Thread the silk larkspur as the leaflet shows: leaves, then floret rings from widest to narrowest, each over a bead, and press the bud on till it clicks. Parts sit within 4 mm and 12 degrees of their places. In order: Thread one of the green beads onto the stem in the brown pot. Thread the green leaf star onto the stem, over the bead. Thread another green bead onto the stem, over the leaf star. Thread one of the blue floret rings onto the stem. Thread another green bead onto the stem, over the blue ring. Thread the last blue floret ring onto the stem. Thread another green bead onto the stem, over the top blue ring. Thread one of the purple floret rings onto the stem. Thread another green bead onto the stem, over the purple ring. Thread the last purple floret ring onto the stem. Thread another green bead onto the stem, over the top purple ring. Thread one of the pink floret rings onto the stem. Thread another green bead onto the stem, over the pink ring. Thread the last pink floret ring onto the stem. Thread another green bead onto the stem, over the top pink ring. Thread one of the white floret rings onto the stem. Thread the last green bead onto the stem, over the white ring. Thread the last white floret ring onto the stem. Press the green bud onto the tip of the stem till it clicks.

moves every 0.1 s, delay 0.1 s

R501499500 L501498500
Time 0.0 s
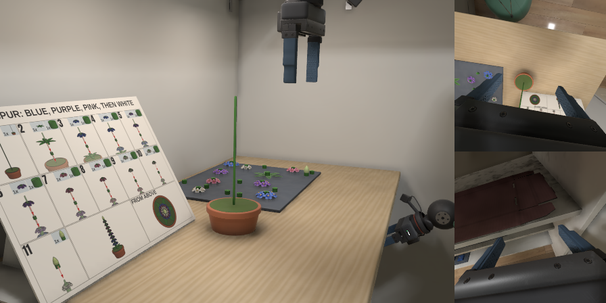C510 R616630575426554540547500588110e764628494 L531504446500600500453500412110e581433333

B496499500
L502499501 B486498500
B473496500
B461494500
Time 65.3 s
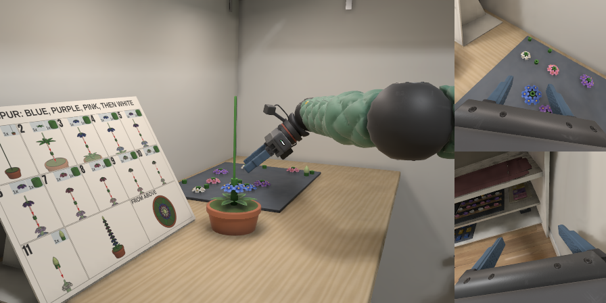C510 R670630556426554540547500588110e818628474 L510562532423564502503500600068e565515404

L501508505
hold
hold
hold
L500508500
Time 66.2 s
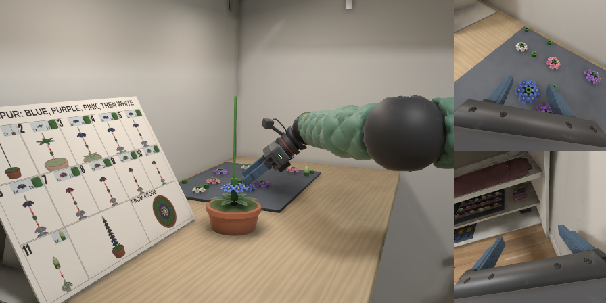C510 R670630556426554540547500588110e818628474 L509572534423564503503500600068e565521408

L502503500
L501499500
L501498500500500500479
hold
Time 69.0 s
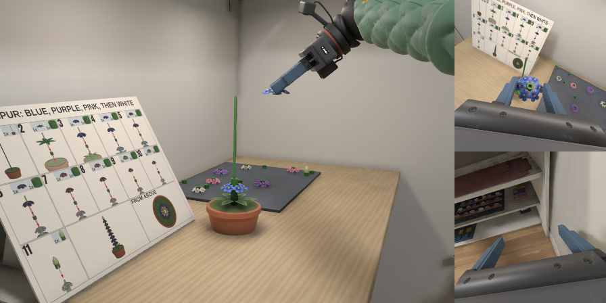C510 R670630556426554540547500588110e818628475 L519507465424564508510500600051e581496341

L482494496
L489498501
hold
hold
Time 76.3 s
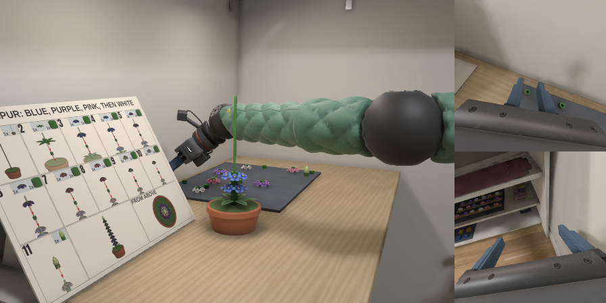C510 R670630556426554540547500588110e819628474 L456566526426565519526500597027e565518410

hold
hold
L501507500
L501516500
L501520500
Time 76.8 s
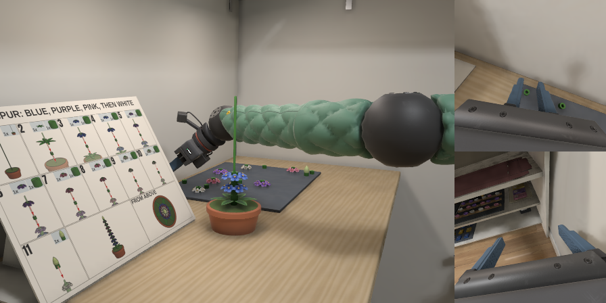C510 R670630556426554540547500588110e819628474 L456567526426564519526500597027e565519410

L501517501
L501509500
L501503500
hold
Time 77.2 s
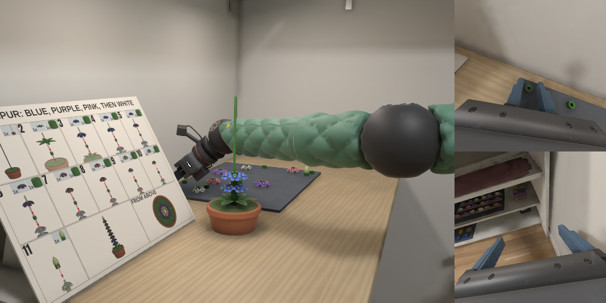C510 R670630556426554540547500588110e819628474 L456575527426564519526500597027e566523411

L502499500500500500482
hold
L501498500
hold
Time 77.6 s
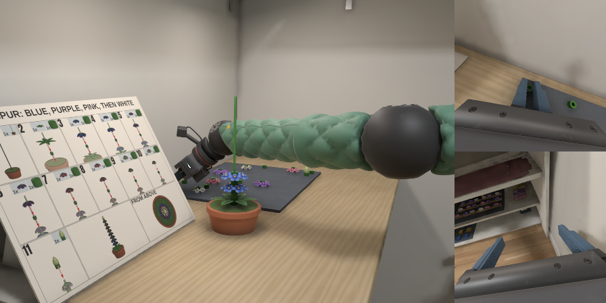C510 R670630556426554540547500588110e819628474 L456575526426564519526500597012e566524411

L501496500
L501488500
L502476500
L505463497
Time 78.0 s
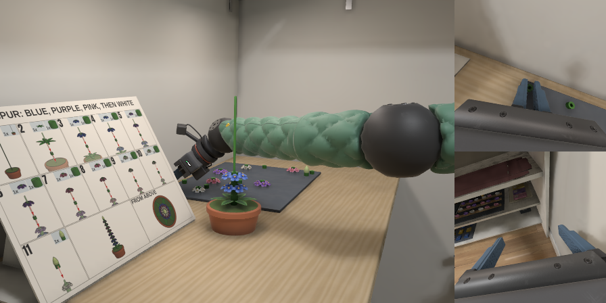C510 R670630556426554540547500588110e819628474 L456573526426564519526500597013e566523411

L510454492500499500500
L517453483500498500500
L524459476500497500500
L529464470500497500500
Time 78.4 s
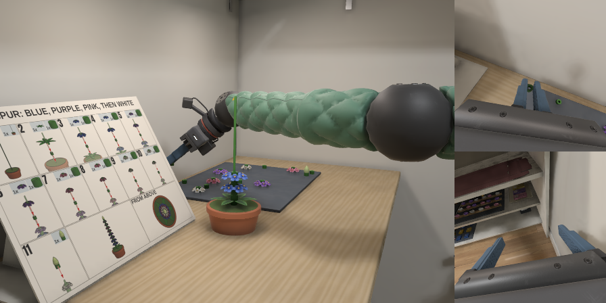C510 R670630556426554540547500588110e819628474 L461555521425564518524500597013e565515404

L532469468500497500500e502485462
L534470467e503484462
Re497502501 L534470467500498499500
L534470466500497499500
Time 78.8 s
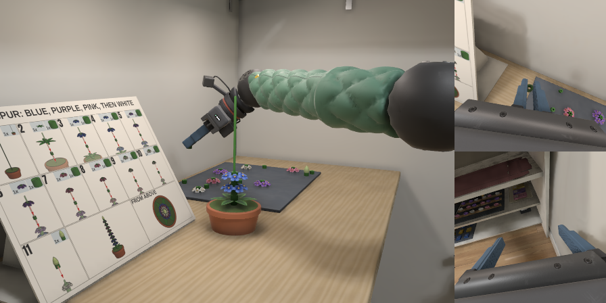C510 R670630556426554540547500588110e819628474 L474542508425564516520500598013e566508386

L534469466499497500500
L534472466499497500500
L533471467500497499500
L533471467500497499500
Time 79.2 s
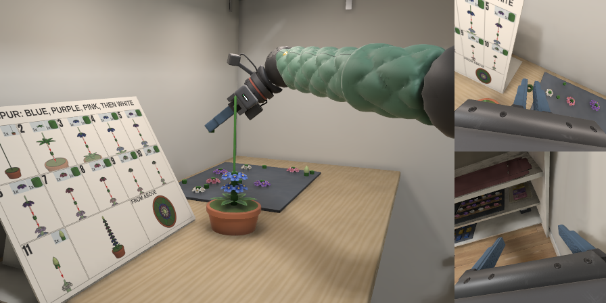C510 R670630556426554540547500588110e819628474 L487531495424564513517500599013e569503369

L534471467
L534470467500497500500
L534469465500497500500
L531471466499497499500e513490471
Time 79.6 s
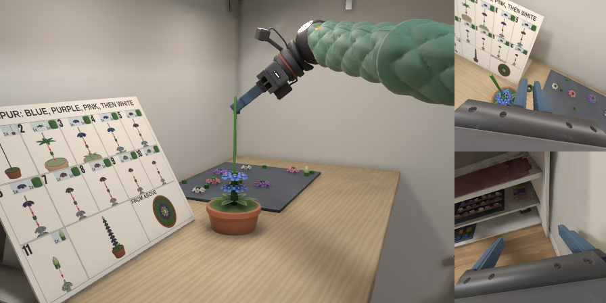C510 R670630556426554540547500588110e819628474 L503518479424564510512500599013e574499354

L527470467499497499500e513490473
L515473471e512492476
L502477476
L490487488500500500500
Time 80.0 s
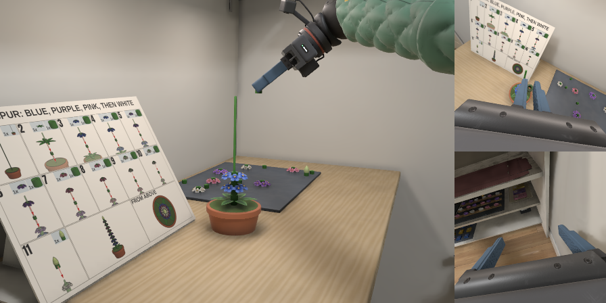C510 R670630556426554540547500588110e818628475 L511506465424564507510500600013e580495342

L485495497
L489499501
hold
hold
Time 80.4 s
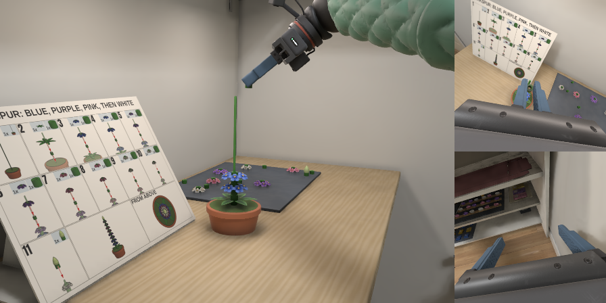C510 R670630556426554540547500588110e818628475 L506505463424564507510500600013e581494341

hold
L494498501
L487499503
L486501504
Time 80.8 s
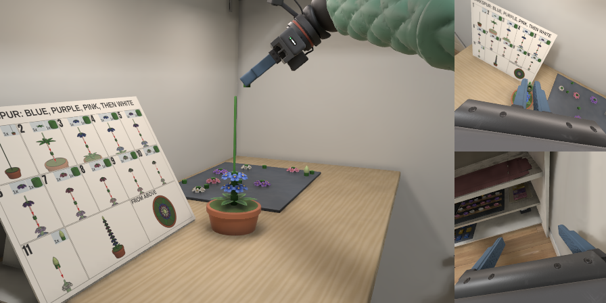C510 R670630556426554540547500588110e818628475 L504505463424564507510500600013e581494341

L488503503
L494504502
L499506501
L502507500
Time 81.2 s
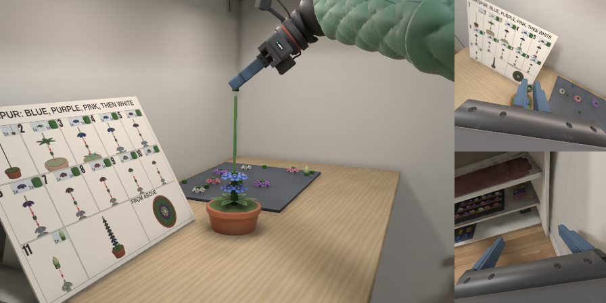C510 R670630556426554540547500588110e818628474 L500507464424564507510500600013e580495343

L502508500
L501511501
L501516501
L501524500
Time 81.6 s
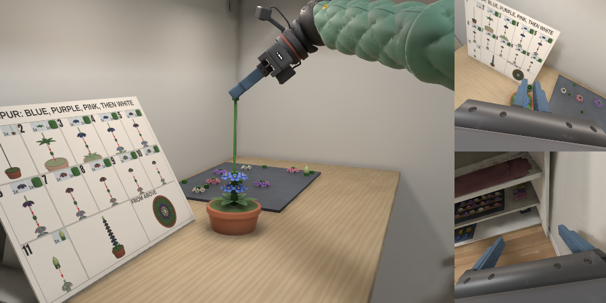C510 R670630556426554540547500588110e818628474 L500512464424564507510500600013e580497343

L502529500
L502533500e500511498
L501534500e500511498
L501535500e500512498
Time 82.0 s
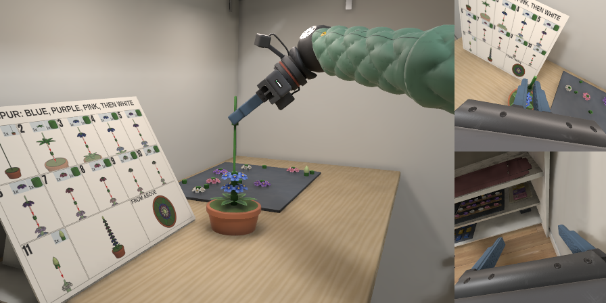C510 R670630556426554540547500588110e818628475 L500525464424564507510500600013e580502342

L501534500
L502533500
L502529500
L501523501
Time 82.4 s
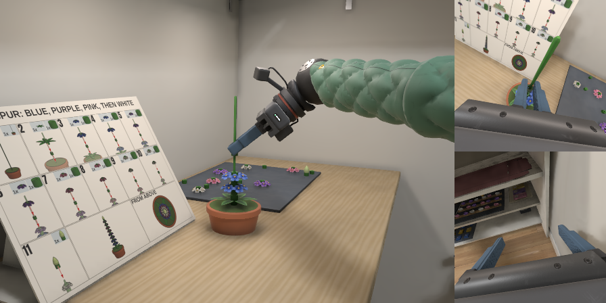C510 R670630556426554540547500588110e818628475 L500540464424564507510500600013e580507341

L501516501
L502508500
L502503500500500500515
hold
